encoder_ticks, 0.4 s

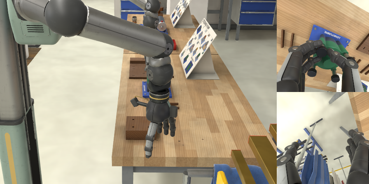R joints 104 65 -125 102 -66 2 61, 477 -413 191, 1 2 -100, 43 90 3, 122, tips 0 -71 144, 23 69 147, 0 69 147, -23 69 147. L joints 82 63 -103 103 -71 -8 57, 467 368 147, 0 0 -100, -31 95 0, 22, tips 0 18 144, 23 -10 144, 0 -22 147, -23 -10 144. Torso joints 923. Base. Camera 415 -1407 806, 0 91 -41, 100 1 1
3229,2791,630,3210,1298,2069,2739,122,0,-71,144,23,69,147,0,69,147,-23,69,147,2977,2760,877,3216,1243,1956,2701,22,0,18,144,23,-10,144,0,-22,147,-23,-10,144,923,0,0,2048

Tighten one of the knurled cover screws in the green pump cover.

3230,2792,630,3210,1298,2069,2739,122,0,-70,145,23,69,147,0,69,147,-23,69,147,3007,2753,840,3216,1254,1962,2120,7,0,6,139,23,-9,144,0,-6,142,-23,-9,144,923,0,0,2048
